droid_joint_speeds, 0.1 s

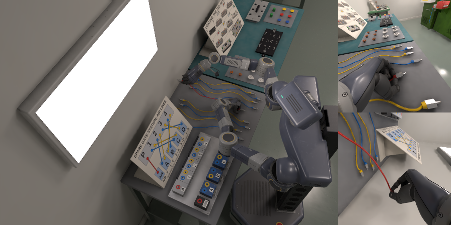R joints 77 77 -75 76 115 -50 -113, 605 -426 161, 80 -17 -58, 22 98 2, 0, tips 15 35 125, 16 56 126, 6 44 66, -9 41 59, -21 41 53. L joints -40 79 -101 34 -41 56 144, 251 -344 -4, -46 8 -88, 17 99 0, 1, tips 18 -34 106, 19 -57 108, 6 -44 74, -10 -40 66, -22 -39 60. Torso joints 545. Base. Camera 369 759 1633, 16 -53 -83, -98 -14 -11

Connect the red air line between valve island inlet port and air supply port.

[0.00, 0.00, 0.00, 0.00, 0.00, 0.00, 0.00, 1.00, 0.000, 0.000, 0.000, 0.000, 0.000, 0.000, 0.000, 0.000, 0.000, 0.000, 0.000, 0.000, 0.000, 0.000, 0.000, 0.00, 0.00, 0.00, 0.00, 0.00, 0.00, 0.00, 1.00, 0.000, -0.058, -0.031, 0.010, 0.043, -0.031, 0.000, 0.000, 0.000, 0.000, 0.000, -0.010, 0.000, 0.000, 0.000, 0.000, 0.000, 0.000, 0.00]
